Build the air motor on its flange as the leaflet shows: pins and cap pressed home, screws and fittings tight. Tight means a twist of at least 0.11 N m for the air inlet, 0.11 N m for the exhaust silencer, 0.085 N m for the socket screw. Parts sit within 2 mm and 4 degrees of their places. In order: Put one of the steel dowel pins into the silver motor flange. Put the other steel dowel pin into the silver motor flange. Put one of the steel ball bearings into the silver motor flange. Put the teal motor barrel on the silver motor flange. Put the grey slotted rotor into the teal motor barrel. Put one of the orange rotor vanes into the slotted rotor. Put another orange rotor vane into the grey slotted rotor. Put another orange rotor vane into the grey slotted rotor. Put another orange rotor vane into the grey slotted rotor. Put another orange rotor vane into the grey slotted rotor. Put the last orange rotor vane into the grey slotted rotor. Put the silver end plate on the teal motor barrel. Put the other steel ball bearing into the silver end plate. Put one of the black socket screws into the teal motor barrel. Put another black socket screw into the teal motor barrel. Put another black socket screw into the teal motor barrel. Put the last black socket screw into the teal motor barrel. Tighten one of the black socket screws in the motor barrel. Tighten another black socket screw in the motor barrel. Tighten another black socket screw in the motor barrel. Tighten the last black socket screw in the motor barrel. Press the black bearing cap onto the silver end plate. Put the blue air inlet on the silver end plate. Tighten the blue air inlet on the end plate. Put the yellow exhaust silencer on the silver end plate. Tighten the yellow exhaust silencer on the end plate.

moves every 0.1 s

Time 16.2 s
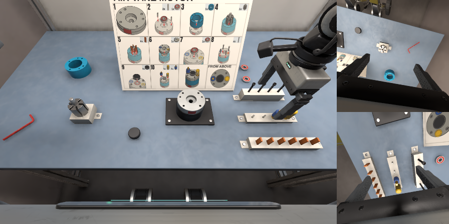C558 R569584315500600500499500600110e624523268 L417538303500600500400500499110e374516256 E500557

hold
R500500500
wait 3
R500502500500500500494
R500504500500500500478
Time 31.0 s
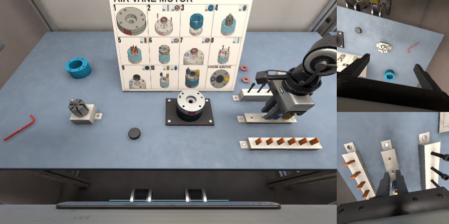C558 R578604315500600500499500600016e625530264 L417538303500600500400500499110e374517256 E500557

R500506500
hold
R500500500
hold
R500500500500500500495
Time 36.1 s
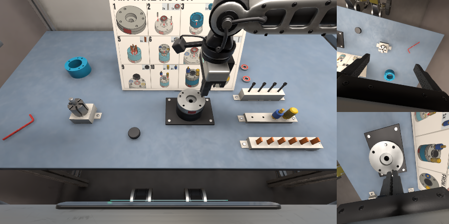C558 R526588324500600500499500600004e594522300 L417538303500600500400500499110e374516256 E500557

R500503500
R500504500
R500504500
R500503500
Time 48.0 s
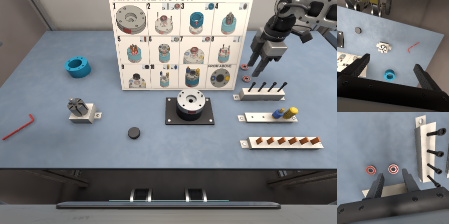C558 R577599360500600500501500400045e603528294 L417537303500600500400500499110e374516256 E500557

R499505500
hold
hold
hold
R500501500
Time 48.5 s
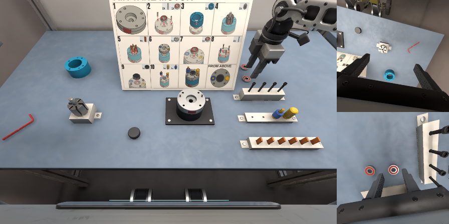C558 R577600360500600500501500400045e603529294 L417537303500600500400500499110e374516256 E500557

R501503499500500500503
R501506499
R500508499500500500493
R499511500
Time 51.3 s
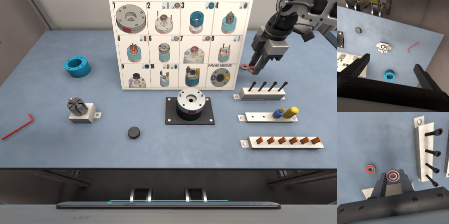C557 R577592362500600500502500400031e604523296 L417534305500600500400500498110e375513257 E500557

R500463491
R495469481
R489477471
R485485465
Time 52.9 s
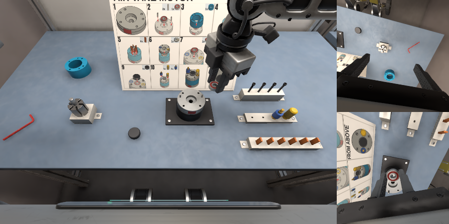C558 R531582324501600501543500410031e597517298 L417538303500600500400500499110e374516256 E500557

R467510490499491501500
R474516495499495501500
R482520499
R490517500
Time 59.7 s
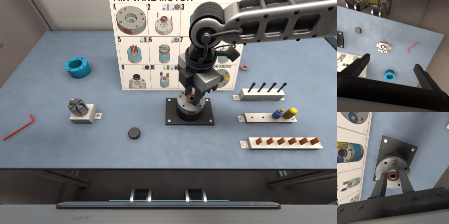C558 R518593322500600500551500414031e586523304 L417538303500600500400500499110e374516256 E500557

R500504498
hold
R499504498
R499504499
R499503500
hold
R499503501
R499503502
R500503502
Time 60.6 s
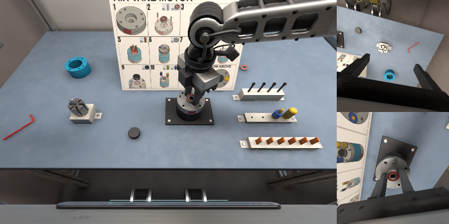C557 R517593322501600500551500414031e585523305 L417538303500600500400500499110e374516256 E500557

R501503503
hold
R502503502
R503503503
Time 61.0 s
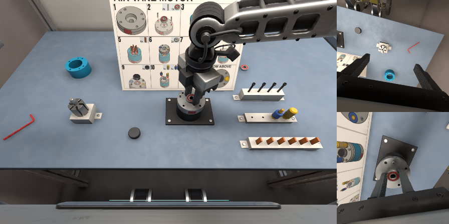C557 R518593322500600500551500414031e586523305 L417538304500600500400500499110e374516256 E500557

R503503502
hold
R504503501
R504504500
R504503499
hold
R503504498
R503504497
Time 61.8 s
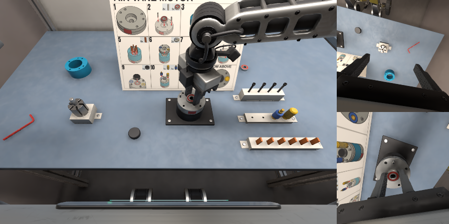C558 R518593322500600500551500414031e586523304 L417538303500600500400500499110e374516256 E500557

R502504497
hold
R501504497
R500504497
hold
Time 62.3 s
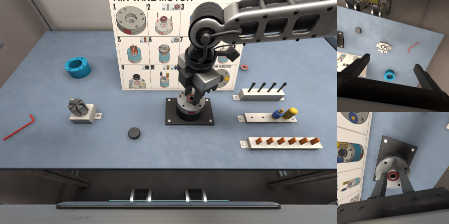C558 R518593322501600501551500414031e586523305 L417538303500600500400500499110e374516256 E500557

R499504498
R499504499
hold
R500503500
R500503501
hold
R500503500
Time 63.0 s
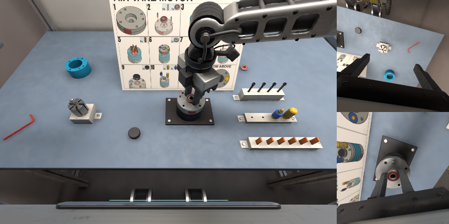C557 R517593322500600500551500414031e586523305 L417538304500600500400500499110e374516256 E500557

R501503501
hold
R501503500
hold
R500503501500501499500
R501504501500502499500
R501503500500501500500
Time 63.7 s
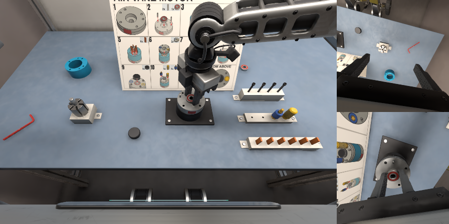C557 R517593322501600500550500413031e586523305 L417538303500600500400500499110e374516256 E500557

R501503500500498500500
R501503501500497500500
hold
R501504500500501499500
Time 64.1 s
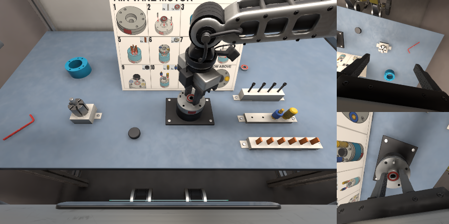C557 R518593322500600500552500415031e586523305 L417538303500600500400500499110e374516256 E500557

R501503500500503499500
hold
R501503501500499500500
R501503501500497500500
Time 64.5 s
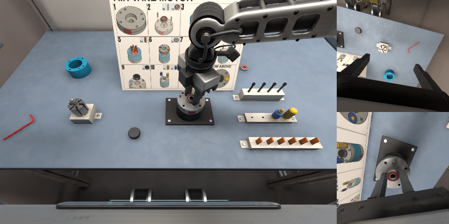C557 R518593322500600500551500414031e586523305 L417538303500600500400500499110e374516256 E500557

R502504501
R502503501500501499500
R502503500500503499500
R502504501500503499500
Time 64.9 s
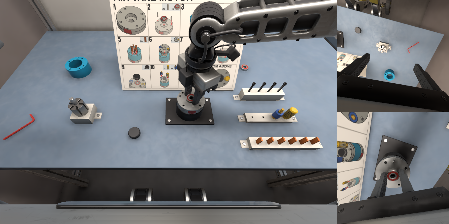C557 R518593322500600500551500414031e586523305 L417538304500600500400500499110e374516256 E500557

R502504500500500499500
R503503500500497499500
hold
R502503500
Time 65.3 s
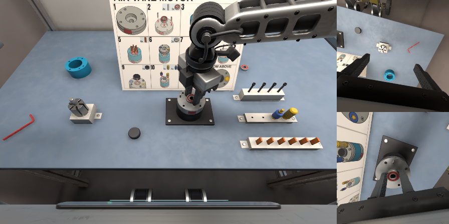C558 R518593322500600500552500415031e586523304 L417538303500600500400500499110e374516256 E500557

R502504499500502499500
R502504499500504499500
R501504499500502499500
R501504499500498499500
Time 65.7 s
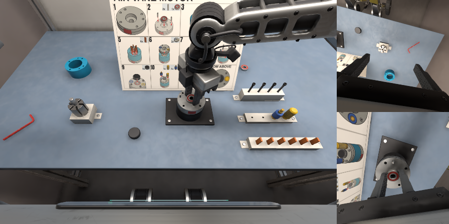C557 R518593322500600500550500413031e586523305 L417538303500600500400500499110e374516256 E500557

R501503499500496500500
R501503500
R501503500500501499500
R501504500500503499500
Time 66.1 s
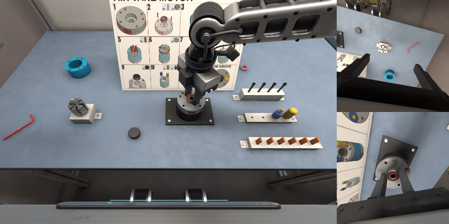C557 R518593322500600500552500414031e586523305 L417538303500600500400500499110e374516256 E500557

R501504501500503500500
R501503501500500500500
R502503501500497499500
R502503502500497499500
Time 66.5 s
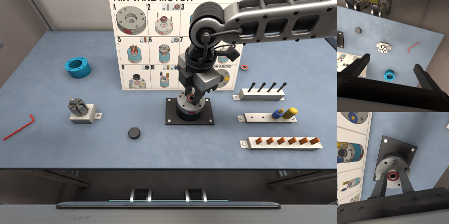C557 R518593322500600500552500414031e586523305 L417538303500600500400500499110e374516256 E500557

R502503501500500500500
R503504500500503499500
R503504500500504499500
R503503500500501499500
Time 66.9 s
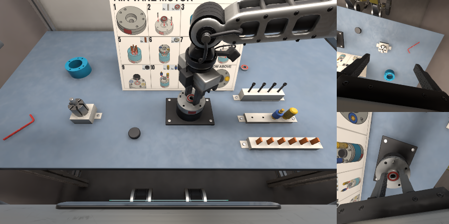C557 R518593322500600500550500413031e586524305 L417538303500600500400500499110e374516256 E500557

R504503499500498499500
R503504499500497499500
R503504498
R503504498500501499500
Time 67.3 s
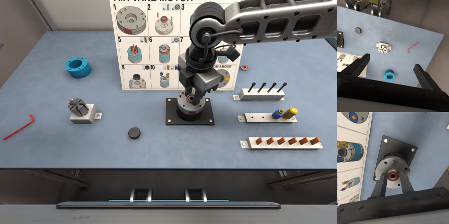C557 R518593322500600500552500414031e586524304 L417538303500600500400500499110e374516256 E500557

R503504498500503499500
R502504498
R501504497500500499500
R501504498499499499500
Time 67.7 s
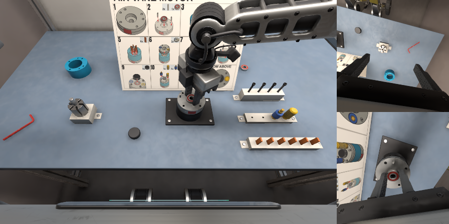C558 R518593322500600501550501414031e586524304 L417538303500600500400500499110e374516256 E500557

R500504498499498499500
R500503498500498500500
R500503499
R500504499499501500500
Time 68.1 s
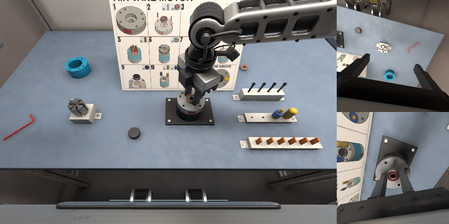C558 R517593322500600501552500415031e586524305 L417538303500600500400500499110e374516256 E500557

R499504500500503500500
R500503501
R500503501500499500500
R500503502500497500500
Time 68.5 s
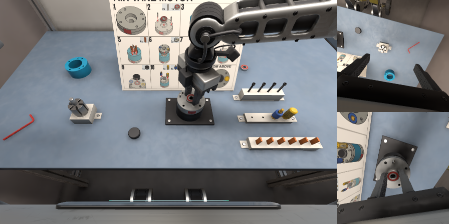C557 R517593322500600500551500414031e586524305 L417538303500600500400500499110e374516256 E500557

hold
R501503502500500500500
R502503502500503499500
hold
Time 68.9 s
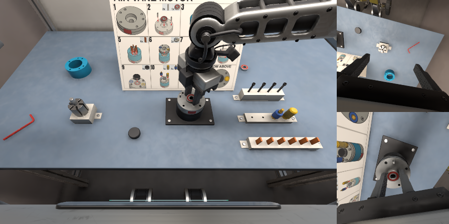C557 R518593322500600500551500414031e586524305 L417538303500600500400500499110e374516256 E500557

R503503502500500499500
R504503502500498500500
R504504501500498499500
R505504501500500499500
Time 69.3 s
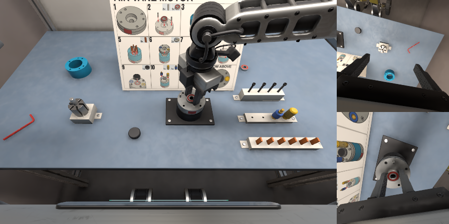C557 R518593322500600500552500415031e587524304 L417538303500600500400500499110e374516256 E500557

R504503501500503499500
R505503500500504499500
R505504499501501499500
R504504499500498498500
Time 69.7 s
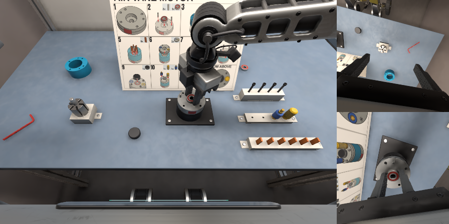C558 R518593322499600500550501414031e587524304 L417538303500600500400500499110e374516256 E500557

R504504499500497498500
hold
R504504499500501499500
R504504499500502499500
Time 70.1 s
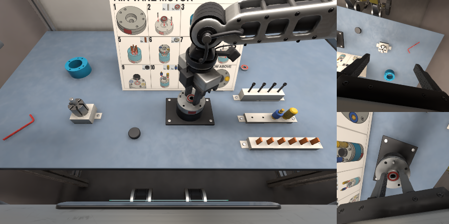C557 R518593322500600501551501414031e587524304 L417538303500600500400500499110e374516256 E500557

R504504500
R504504499500502499500
R503504499
R503504499499500499500
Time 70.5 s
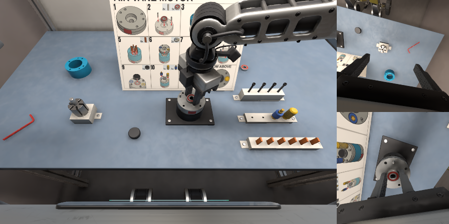C557 R518593322500600501550501414031e587524304 L417538303500600500400500499110e374516256 E500557

R504504500
R503504499500499499500
R503504499500498499500
R504504500500498499500
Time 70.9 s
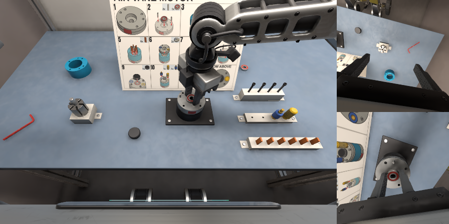C557 R518593322500600500551500414031e586524304 L417538303500600500400500499110e374516256 E500557

R504504500500500499500
R503504499500501499500
R504504499500501499500
R504504500500502499500
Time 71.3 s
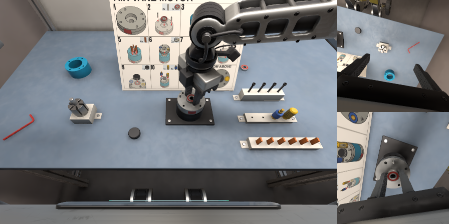C557 R518593322500600500551500414031e586524304 L417538303500600500400500499110e374516256 E500557

R503504499
R503504498500500499500
R503504498500499499500
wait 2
R500500500500500500514
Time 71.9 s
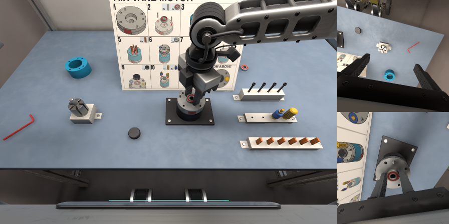C558 R518593322500600501551501414031e586524304 L417538303500600500400500499110e374516256 E500557

R500500500500500500507
hold
hold
hold
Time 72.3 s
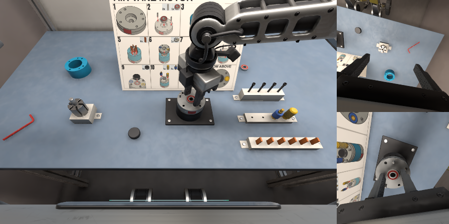C558 R518593322500600501551501414038e586524304 L417538303500600500400500499110e374516256 E500557

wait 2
L500500500
R501499499
R502497498499500499500
R502495499
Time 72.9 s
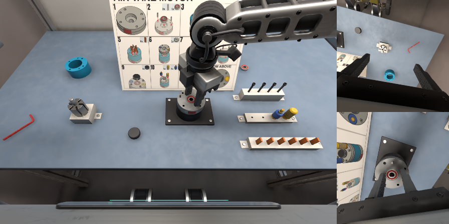C558 R518592321501600500551499414038e586524304 L417538303500600500400500499110e374516256 E500557

R500495500
R499496500
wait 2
R500500500
hold
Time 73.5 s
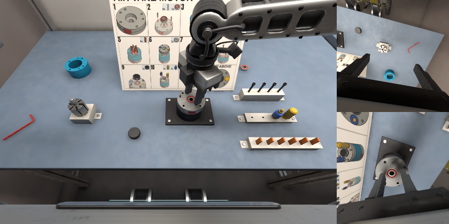C558 R518591321501600500551499414038e586523304 L417538303500600500400500499110e374516256 E500557

R500498500 L500501502
R500495500 L499503504
R500490500500500500496 L499506510500499500500
R500483499 L499509516500498500500e502497506
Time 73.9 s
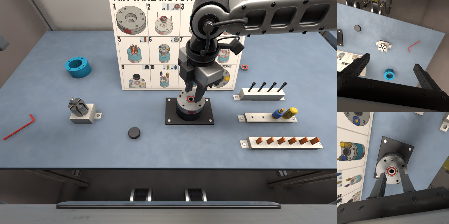C558 R518588321501600500551499414034e587522304 L417540307500600500400500498110e374516257 E500557

R503478497500497500496 L498513524500497500500
R509474494500493500500 L496516530500497500500
R517479491500489500500 L495518535500497500500
R522489488499486500500 L496518538501497500500
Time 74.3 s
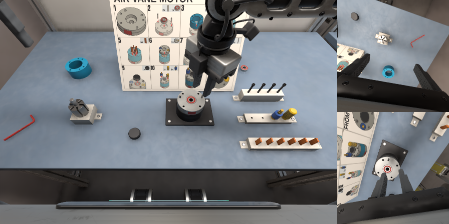C558 R523579318501600500561500421030e591517301 L415547320500600500400500493110e377516263 E500557

R526498486499485500496 L497518539501496500500
R528501487500484500500 L497518540500496500500e513497523
R529502486500483500500 L497517540500496500500
R530502485500483500500 L496516540501496500500
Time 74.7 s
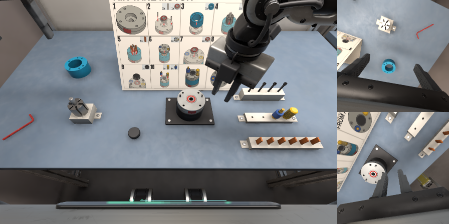C558 R536578312500600500579500439026e603518293 L413554338501600499401501487110e382515273 E500557

R530502485500484499497 L496517540501496500500
R528503485499484499500 L497518540501496500500
R527502486499484500500 L497518540501497501500
R528501486499484500500 L496518538501497501500
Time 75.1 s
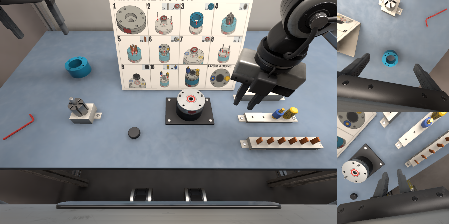C558 R548579306501600500592499460023e614520282 L411562355500600499402500482110e391516285 E500557

R528501486500483500496e520502470 L496516533501497500500
R528501485500483500500 L496514526501497500500
R528501486500484500500 L497510519501498500500
R528500487499485500500 L498506513
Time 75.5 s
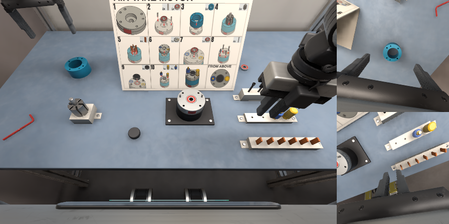C558 R561579300500600500599500484019e623522268 L410568365500600500402500478110e399519294 E500557

R525500489499486499500 L499503507501499500500
R519500491500488499500 L499501503
R513500492500492500503
R508500495500495500500
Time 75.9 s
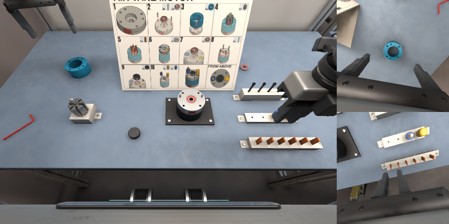C558 R568579296501600500600499499022e628525256 L409568367500600500403500477110e401519295 E500557

R504501498500497500495
hold
R500500500
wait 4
L501500501500500499500
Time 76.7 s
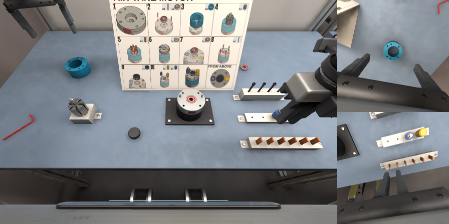C558 R569580295501600500600499501017e628525255 L409568367500600501403500477110e401519295 E500557

L502501502500500497500
L503504504501500494500
L503506505502499492500
L505508505502499489500
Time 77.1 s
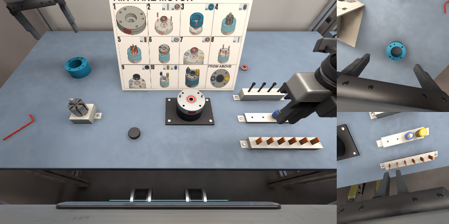C558 R569580296501600500600499501017e628525255 L410570368508600502403509477110e401521295 E500557

L507509506503499487500
L508509507504499486500
L508508507504499486500
L508507506503499487500
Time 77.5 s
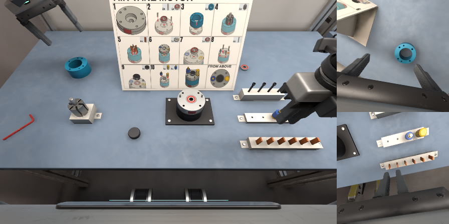C558 R569579295501600500600499501017e628525255 L414573371529596507407529476110e400525295 E500557

L507506505502499490500
L505504503501500494500
L502502502501500496500
L501501501
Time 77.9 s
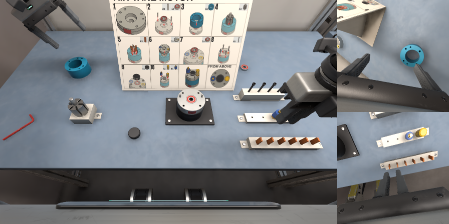C558 R569580295501600500600499501017e628525255 L416575372539592510411540477110e401528295 E500557

hold
hold
hold
L499502500500499501500
L497504500499499503500
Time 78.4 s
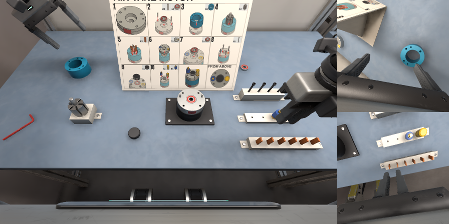C558 R569580295501600500600499501017e628525255 L416576373539592510412540476110e400528295 E500557

L496506500498498506500
L495509499498497508500
L492513498497496511500
L490516498496495513500
